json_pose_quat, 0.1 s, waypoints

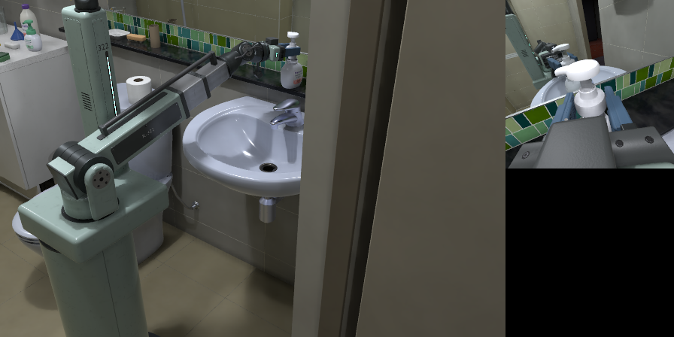R 188 848 1142, 33 94 -11, 94 -33 0, 47. Camera 1131 -682 1713, -51 69 -52, 81 59 0
{"arm": {"position": [0.188, 0.848, 1.142], "rotation": [0.386, -0.607, -0.431, -0.545], "gripper": 0.047}}

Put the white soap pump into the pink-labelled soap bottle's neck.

{"arm": {"position": [0.188, 0.848, 1.140], "rotation": [0.386, -0.606, -0.431, -0.545], "gripper": 0.037}}
